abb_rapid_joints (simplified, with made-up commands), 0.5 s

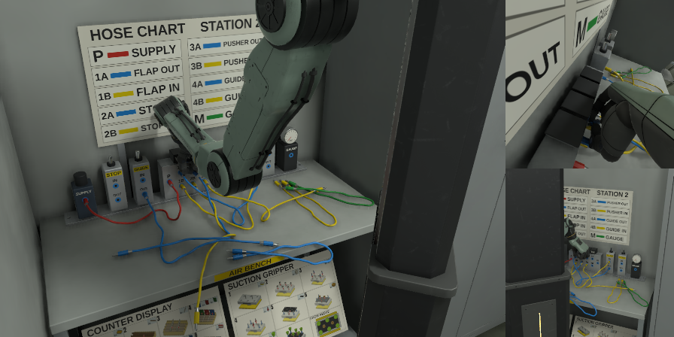R joints 39 25 75 -25 -91 104, 509 -450 89, 36 -5 -93, -72 -65 -24, 0, tips 10 47 126, 26 65 130, 8 54 76, -14 51 67. Torso joints 761. Base. Camera -57 642 733, 28 -84 -46, -95 -32 0
MoveAbsJ [39.1,25.0,75.2,-25.3,-90.6,103.6], v10, fine, tool0;
g_MoveTo 0.0;
Set_thumb [10.2,47.1,125.6];
Set_index [25.5,65.2,129.6];
Set_middle [8.2,53.7,75.6];
Set_ring [-14.2,51.4,67.2];
Set_torso [761.1];
Set_base [0.0,0.0,0.0];

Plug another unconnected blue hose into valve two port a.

MoveAbsJ [39.0,26.4,73.7,-25.4,-90.5,103.8], v20, fine, tool0;
g_MoveTo 0.2;
Set_thumb [26.8,69.6,112.0];
Set_index [30.2,44.0,113.0];
Set_middle [8.2,54.2,75.2];
Set_ring [-14.2,51.3,67.3];
Set_base [0.1,0.0,0.0];
